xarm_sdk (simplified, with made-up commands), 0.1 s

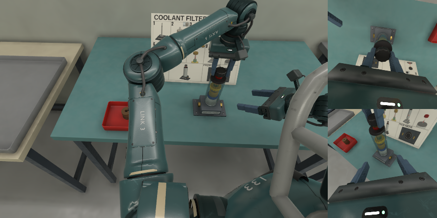R 437 -53 1022, 58 59 -56, 72 -69 1, 80. L 527 40 1060, 0 0 -100, 8 100 0, 39. Base. Camera 34 207 1483, 60 4 -80, 6 -100 0
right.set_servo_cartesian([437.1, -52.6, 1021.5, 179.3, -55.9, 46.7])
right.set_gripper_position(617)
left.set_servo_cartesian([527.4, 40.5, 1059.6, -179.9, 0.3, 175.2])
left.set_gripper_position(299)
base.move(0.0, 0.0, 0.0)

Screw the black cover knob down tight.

right.set_servo_cartesian([436.9, -52.3, 1021.7, 179.3, -55.9, 46.7])
left.set_servo_cartesian([526.5, 41.0, 1060.6, -179.9, 0.3, 174.7])
left.set_gripper_position(471)
base.move(-0.1, 0.0, 0.0)
